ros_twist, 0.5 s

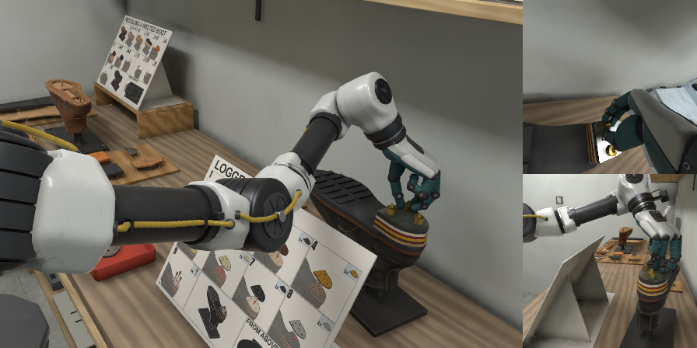R 522 -625 237, 0 0 -100, -1 -100 0, 9, tips 11 34 123, 24 58 125, 5 58 125, -10 43 56, -22 42 50. Base. Camera -270 -427 658, 89 9 -44, 12 -99 4

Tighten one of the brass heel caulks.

twist: {linear: {x: 0.000, y: 0.000, z: -0.001}, angular: {x: 0.01, y: 0.00, z: 1.59}}
gripper: {position: 0.017}
thumb: {thumb_x: -0.005, thumb_y: -0.018, thumb_z: 0.003}
index: {index_x: 0.001, index_y: 0.013, index_z: 0.001}
middle: {middle_x: 0.000, middle_y: 0.014, middle_z: 0.001}
ring: {ring_x: 0.000, ring_y: 0.000, ring_z: 0.000}
little: {little_x: 0.000, little_y: 0.000, little_z: 0.000}
cmd_vel: {linear: {x: 0.000, y: 0.000}, angular: {z: 0.000}}
